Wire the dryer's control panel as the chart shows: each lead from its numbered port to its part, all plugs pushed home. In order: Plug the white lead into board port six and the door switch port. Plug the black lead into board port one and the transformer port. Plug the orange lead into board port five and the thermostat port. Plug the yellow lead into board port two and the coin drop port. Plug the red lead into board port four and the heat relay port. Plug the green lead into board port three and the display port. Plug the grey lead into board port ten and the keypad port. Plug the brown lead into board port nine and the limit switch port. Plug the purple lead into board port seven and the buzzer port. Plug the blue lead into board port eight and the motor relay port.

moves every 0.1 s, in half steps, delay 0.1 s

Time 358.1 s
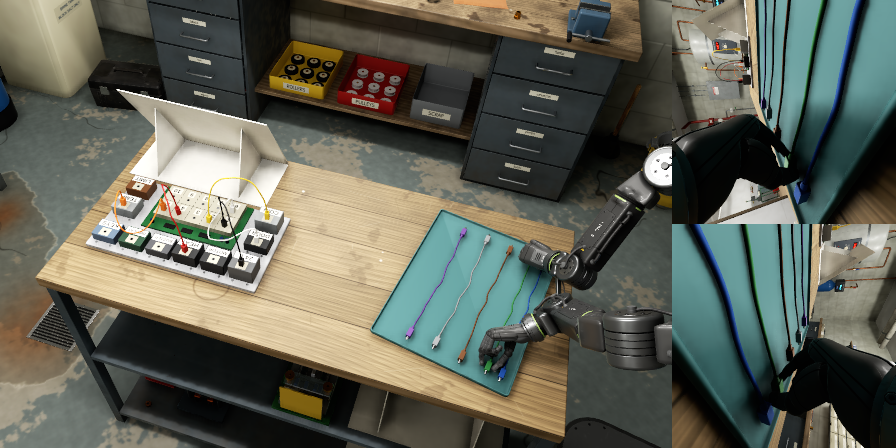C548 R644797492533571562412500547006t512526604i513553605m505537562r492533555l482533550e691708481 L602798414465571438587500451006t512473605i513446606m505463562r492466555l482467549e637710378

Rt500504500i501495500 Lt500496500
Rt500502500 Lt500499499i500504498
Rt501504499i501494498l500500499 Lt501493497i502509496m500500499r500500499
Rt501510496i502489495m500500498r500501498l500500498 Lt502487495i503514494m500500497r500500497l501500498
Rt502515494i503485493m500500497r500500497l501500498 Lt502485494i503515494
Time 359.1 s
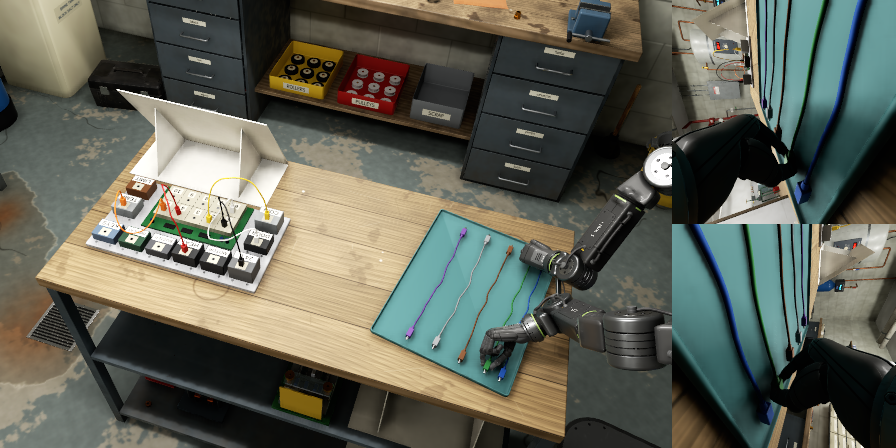C548 R644797492533571563412500547001t513529604i514549605m505537558r492533551l483533547e691708481 L601798414465571438587500451000t513469604i514450605m505463557r492466551l482467546e637710378

Rm500500497 Lm500500498r500500498l500499498
Rt501508498i501493498r499501499l500501499 Lm500500498
Rt501510497i501491497m500500498r499501499l500501499
Rt501512496i501489496m500501498r500501499l500501499 L504500498502500499500m500499498r500499499l500499499
R502494499496500502500t501509497i501492497r500501498l500501499 L504496498504500498500
R502486499493500504500t501506498i501495498r500501499 L503488501509500495500
R503472496486500508500m500500501 L504474503514500492500
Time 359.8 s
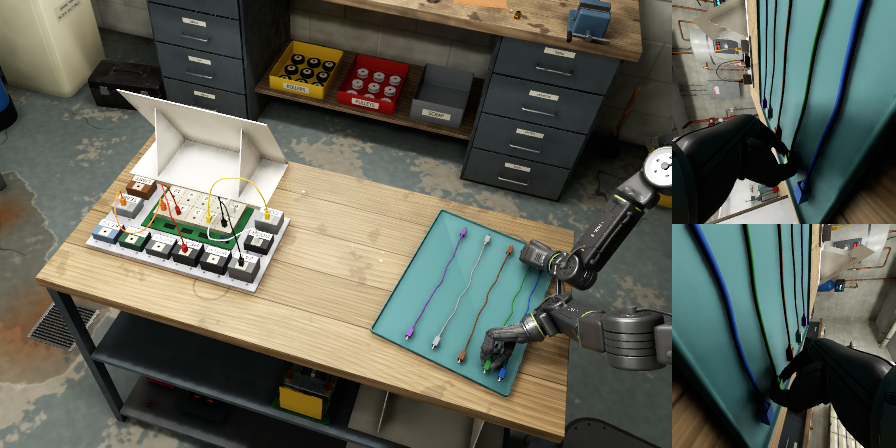C548 R644797492533571562412500547002t513529604i513549605m506538553r492535548l482534544e691708481 L602797414465571439587500451001t513469604i514450605m505462553r492466548l482465544e637709377

R502458495479500511500 L504460503521500489500t502490496i501511496r499499499l500500499
R500448491470500516500 L505448502528500485500t502494498i500507498
R495440491463500520500t501507498i501493498 L507442501535500481500m500501501
R493444490459500520500t501508498i501491498r500501500 L510446497539498479500t502491497i501509497m500501500r500499500
R489448488457498521500t501510497i501490497m500500499e535452561 L512450496542498477500t501490497i501511497e468454424
